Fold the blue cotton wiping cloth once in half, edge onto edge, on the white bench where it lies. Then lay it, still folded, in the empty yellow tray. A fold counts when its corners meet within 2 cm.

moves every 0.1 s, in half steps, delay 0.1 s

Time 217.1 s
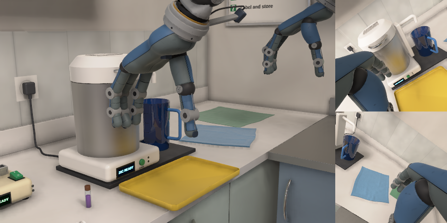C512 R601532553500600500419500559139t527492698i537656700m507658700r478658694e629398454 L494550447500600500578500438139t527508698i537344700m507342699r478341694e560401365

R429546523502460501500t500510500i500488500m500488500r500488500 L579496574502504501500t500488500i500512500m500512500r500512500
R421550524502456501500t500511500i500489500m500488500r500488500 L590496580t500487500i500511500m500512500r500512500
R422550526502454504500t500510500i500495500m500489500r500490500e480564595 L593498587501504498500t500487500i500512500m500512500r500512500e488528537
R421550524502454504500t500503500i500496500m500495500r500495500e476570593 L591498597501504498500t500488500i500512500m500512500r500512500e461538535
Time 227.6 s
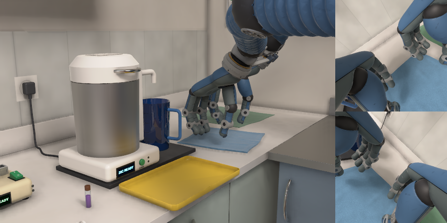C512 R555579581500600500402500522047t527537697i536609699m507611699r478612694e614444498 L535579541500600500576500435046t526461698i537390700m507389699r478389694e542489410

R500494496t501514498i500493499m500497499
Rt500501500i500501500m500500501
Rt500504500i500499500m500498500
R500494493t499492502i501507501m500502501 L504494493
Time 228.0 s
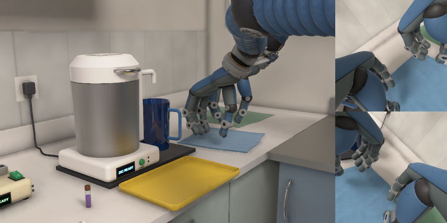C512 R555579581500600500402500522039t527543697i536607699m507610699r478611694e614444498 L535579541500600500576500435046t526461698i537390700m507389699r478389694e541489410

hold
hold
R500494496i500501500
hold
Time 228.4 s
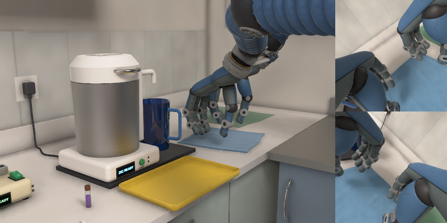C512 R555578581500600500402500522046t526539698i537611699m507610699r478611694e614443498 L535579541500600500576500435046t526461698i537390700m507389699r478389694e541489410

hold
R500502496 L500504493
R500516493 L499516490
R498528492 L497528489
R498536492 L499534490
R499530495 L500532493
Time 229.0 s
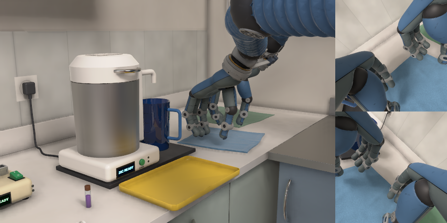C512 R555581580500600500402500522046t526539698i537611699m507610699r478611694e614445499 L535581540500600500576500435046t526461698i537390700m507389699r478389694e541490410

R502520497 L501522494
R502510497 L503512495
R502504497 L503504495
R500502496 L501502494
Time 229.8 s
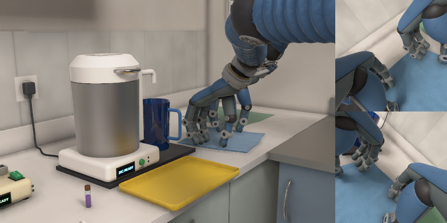C512 R554587580500600500402500522046t526539698i537611699m507610699r478611694e614448501 L535587540500600500576500435046t526461698i537390700m507389699r478389694e541492410

R500498496 L500498496
R500500496 L500500496
L500502496
R502500497
Lt500499501
Lm500500501
hold
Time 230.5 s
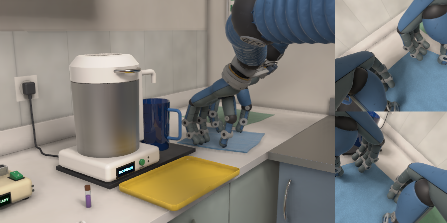C512 R554587580500600500402500522045t526539698i537611699m507610699r478611694e614448501 L535587540500600500576500435046t526462698i537390700m507389699r478389694e541493410

Rm500501500 Li501499500
hold
Ri500500501
Rt500505500i500496500m500496500r500495500 Lt500493500i500504501m500506500r500505500
R500500496 Li499504500
R500502496i500494500m500495500r500495500 Li499505500m500506500r500505500
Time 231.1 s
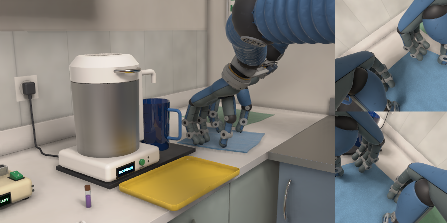C512 R554587580500600500402500522045t526539698i537610700m507610699r478611694e614448501 L535587540500600500576500435045t526460699i537390700m507390700r478389694e541493410

Rt500504500i500495500m500495500r500495500 L503502495t500494500i500507500m500506500r500505500
Rt500504500i500495500r500495500 Lt500494500i500505500m500506500r500505500
Rt500504500i500494500m500495500r500495500 Lt500494500i500506500m500506500r500505500
Rt500504500i500495500m500495500r500495500 Lt500493499i500507499m500506499r500505500
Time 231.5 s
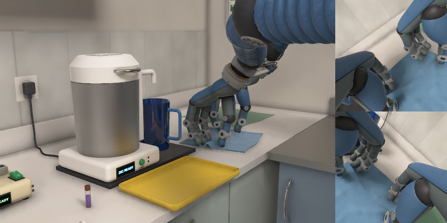C512 R554587580500600500402500522033t526545698i537604700m507604699r478603694e614448501 L535587540500600500576500435029t526453699i537397700m507398700r478397694e542493410

Rt500504500i500495500r500495500 L499502495t500493500i500506500m500506500r500505500
Rt500505500i500494500m500495500r500495500 Li500506500m500505500r500505500
Rt500505500i500494500m500495500r500495500 L499502495t500495500i500505500m500505500r500505500
Rt500505500i500494500r500495500 Lt500493500i500506500m500506500r500505500
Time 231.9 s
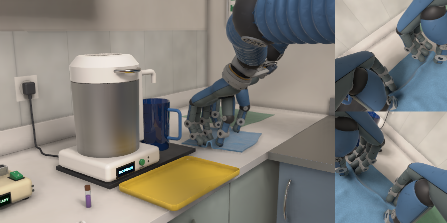C512 R554587580500600500402500521022t526550698i537597700m507598699r478597694e614449501 L535587540500600500576500435015t526445699i537404700m507406700r478403694e542493410

Rt500505500i500493499m500495500r500495500 Li500506500m500506500r500505500
Rt500505500i500493499m500495500r500495500 L500504493t501493500i500506500m500505500r500505500
Rt500505500i500494500m500495500r500495500 Lt501493499i500507499m500506499r500505500
Rt500505500i499495500m500495500r500495500 L500502493t501493499i500507499m500506499r500505500
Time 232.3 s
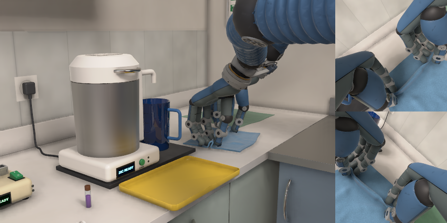C512 R554587580500600500402500521010t526555698i537590700m507592699r478590694e614449501 L535587541500600500576500435003t526440699i537410701m507412700r478410694e542493410

Rt500506500i499494500m500495500r500495500 Lt500498499i500503499m500506500r500505500
Rt500506500i500493499m500495500r500495500 Lm500506500r500505500
Rt500507499i500492499m500495500r500495500 Lt501493498i499505498m500502499r500506500
Rt500503499m500495500r500496500 Lt501483495i499510497m500503497
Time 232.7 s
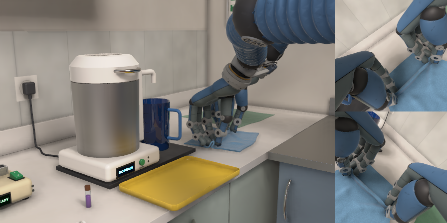C512 R554587580500600500402500521001t526559699i537586701m507587700r478584694e614448501 L535587541500600500576500435000t526440699i537412700m507416701r478416694e542493410

Ri499497499m500495500 Lt502475492i499515495m501505496
R505502499t501507498i499494498m500499499 Lt503472490i499517494m501507496
Rt502517495i499490496m500497497 L498504492
Rt503525492i499485494m500495496
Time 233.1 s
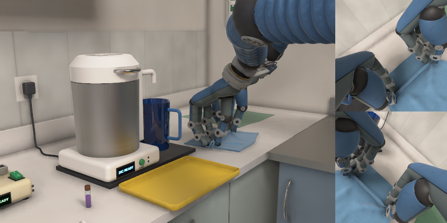C512 R554587580500600500402500521000t526559699i537584701m507584699r478581694e614448501 L535587541500600501576500435000t526438699i537412700m507415700r478419694e542493410

Rt503528491i499483494 L498502492
hold
R503502499t503526491 L499502495
Rm501494498
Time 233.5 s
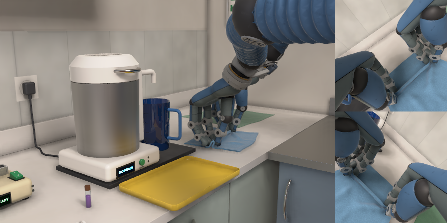C512 R554587580500600500402500521000t526562698i537584701m507583699r478581694e614448501 L535587541500600501576501435000t526438699i537412700m507415700r478419694e542493410

Ri499482493 L499504495
R504502498
hold
R502502497 L500502493
L500502496
hold
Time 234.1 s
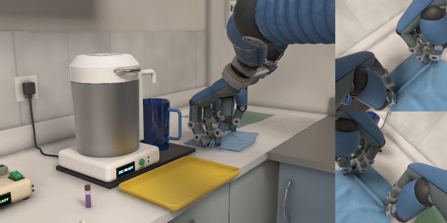C512 R554587580500600500402500522000t526561698i538584701m507583699r478581694e614448501 L535587541500600500576500435000t526438699i537412700m507415700r478419694e542493410

R503504495
R503502495
hold
R501502494
L500502496
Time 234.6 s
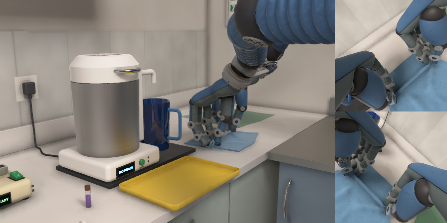C512 R554587580500600500402500522000t526561698i538584701m507583699r478581694e614448501 L535587541500600500576500435000t526438699i537412700m507415700r478419694e542493411

hold
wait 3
R498478496502500504500 L498478496502500504500e507532504
R491452499504500509500 L491450499504500509500e503514499
R477418507507500516500 L477418507507500516500e503494502
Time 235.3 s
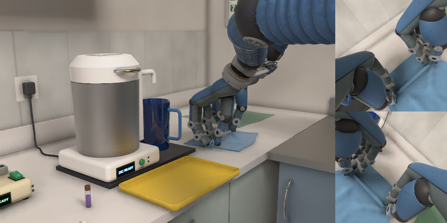C512 R554587580500600500402500521000t526561698i538584701m507583699r478581694e614448501 L535587541499600500576501435000t526438699i537412700m507415700r478419694e542494411

R464396514510500522500 L460396514512500523500
R451390520514500527500 L452392518513500526500
R447402523513500529500e534490517 L448404521513500529500
R452420523511500525500t503526491 L453420521511500525500
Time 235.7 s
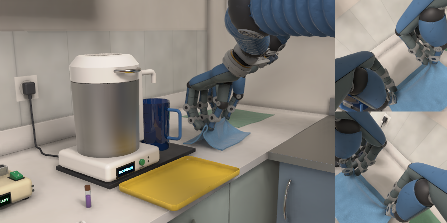C512 R548572582489599506403488521000t526562698i538584701m507583699r478581694e620439500 L529573544488599506575513436000t526437699i537412701m507415700r478419694e540488409

R461438519508500521500 L460436516510500519500
R476460509 L475460506506500513500
L487476499
hold
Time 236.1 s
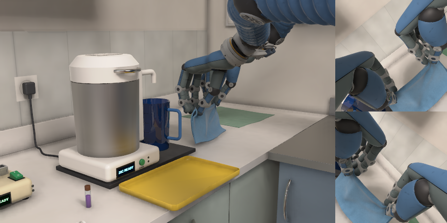C512 R540561587476596512405475520000t526562698i538584701m507583699r478581694e625435501 L521561548476596512573526437000t526437698i537412701m507415700r478419694e541482410

hold
R501496498501500503500
hold
hold
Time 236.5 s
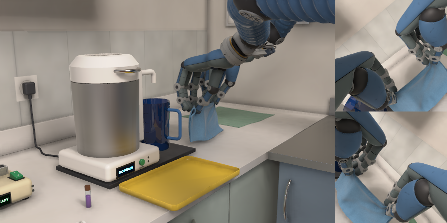C512 R540561586476596512406474520000t526562698i538584701m507583699r478581694e626435501 L521561548475596512573527437000t526437698i537412701m507415700r478419694e541482410

hold
hold
hold
hold
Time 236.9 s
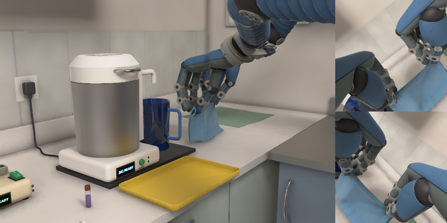C512 R539561587475596512406473520000t526562698i538584701m507583699r478581694e626436502 L521561548475596512573527437000t526437698i537412701m507415700r478419694e541482410

hold
hold
hold
hold
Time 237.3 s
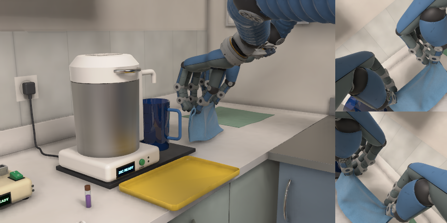C512 R539561587475596512406473520000t526562698i538584701m507583699r478581694e626436502 L521561548475596512573527437000t526437698i537412701m507415700r478419694e541482410

hold
hold
hold
hold
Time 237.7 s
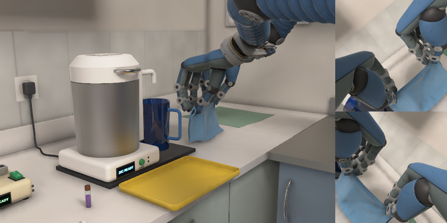C512 R539561587475596512406473520000t526562698i538584701m507583699r478581694e626436502 L521561548475596512573527437000t526437698i537412701m507415700r478419694e541482410

hold
hold
hold
hold
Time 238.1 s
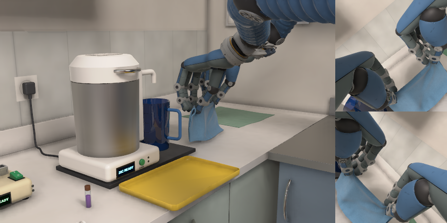C512 R539561587475596512406473520000t526562698i538584701m507583699r478581694e626436502 L521561548475596512573527437000t526437698i537412701m507415700r478419694e541482410

hold
hold
R520512486501500498500 L520512486501500498500
R539528477499500497500 L539530477499500497500
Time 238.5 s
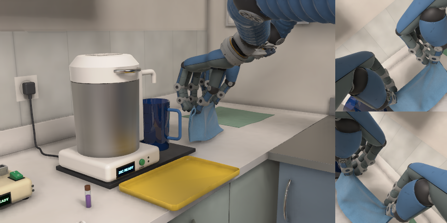C512 R539561587475596512406473520000t526562698i538584701m507583699r478581694e626436502 L521561548475596512573527437000t526437698i537412701m507415700r478419694e541482410

R561548466e511518520 L561550466e506532506
R573558462498500496500e516520523 L573560462498500496500e508538507
R580566459496500495500e517522526 L580566459496500495500e509540508
R582568458497500494500e518526529 L581570457495500493500e515540511
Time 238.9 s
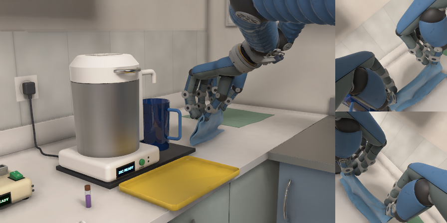C512 R548568583476596512405474520000t526562698i538584701m507583699r478581694e630434503 L529567544476596513573526437000t526437698i537412701m507415700r478419694e540483409

R581568457497498494500e514528527 L581568457e517538510
R578566458497498494500 L576566457494500494500e521538512
R566556462 L568556463494500494500e522540513
R553544468496500495500 L555544469
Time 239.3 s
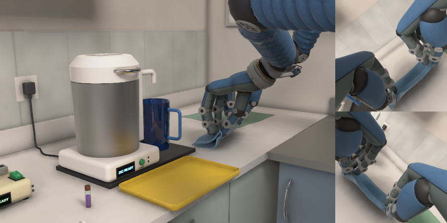C512 R562581575479597511405477520000t526562698i538584701m507583699r478581694e636436507 L544581537479597511574523436000t526437698i537412701m507415700r478419694e540488409

R533526480 L534526481
R516510488498500496500
hold
hold
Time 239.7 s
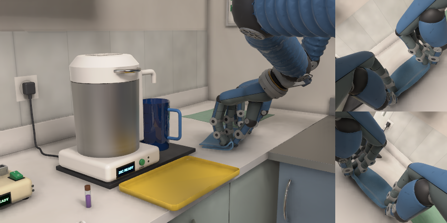C512 R568586572480598509404479521000t526562698i538584701m507583699r478581694e636437508 L550586534480598510574521436000t526437698i537412701m507415700r478419694e541490410

L500496496499500497500
hold
hold
hold
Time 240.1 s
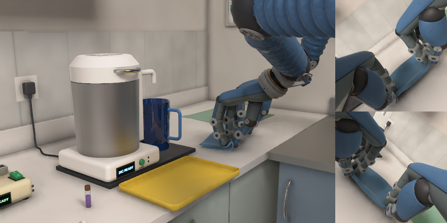C512 R568586572481598509404480521000t526562698i538584701m507583699r478581694e636437508 L550586534481598509574520436000t526437698i537412701m507415700r478419694e541490410

R502498497 L499496497
hold
hold
hold
L502496497
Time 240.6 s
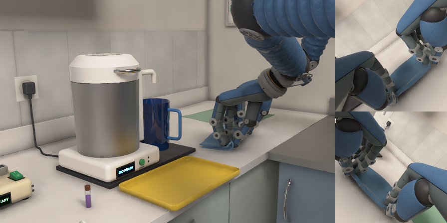C512 R568586572481598509404480521000t526562698i538584701m507583699r478581694e636437508 L550586534482598509574520436000t526437698i537412701m507415700r478419694e541490410

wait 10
R516490488502500501500 L516492488502500504500
R534486481502500504500 L533486480
R550486474503500506500 L551486472503500506500
R557490470 L557490470e520512509
